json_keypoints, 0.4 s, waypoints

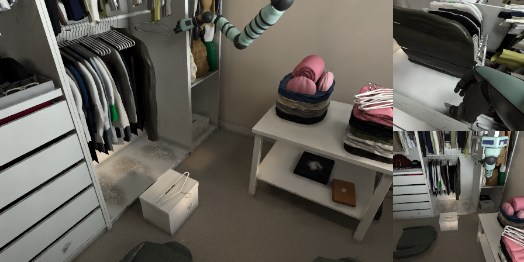R 529 -520 1148, 50 -76 -41, 83 55 0, 30, tips 15 24 124, 22 69 126, 5 69 125, -11 40 66, -27 38 59. Base. Camera 520 1431 1549, -4 -84 -54, -100 6 -2
{"arm": {"points": [468.3, -429.0, 1197.4, 508.1, -533.9, 1148.0, 549.6, -506.3, 1148.0], "thumb": [14.9, 24.5, 124.1], "index": [22.5, 69.2, 125.5], "middle": [5.0, 69.5, 125.0], "ring": [-11.3, 39.9, 65.9], "little": [-27.1, 37.7, 59.5]}, "base": [0.0, 0.0, 0.000]}

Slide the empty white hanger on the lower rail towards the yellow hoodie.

{"arm": {"points": [509.9, -464.6, 1197.4, 550.9, -569.1, 1148.1, 592.2, -540.8, 1148.1], "thumb": [14.8, 24.4, 124.0], "index": [22.2, 69.4, 125.6], "middle": [5.0, 69.6, 125.1], "ring": [-11.2, 39.9, 65.3], "little": [-26.9, 37.7, 58.8]}, "base": [-0.1, 0.1, 0.000]}
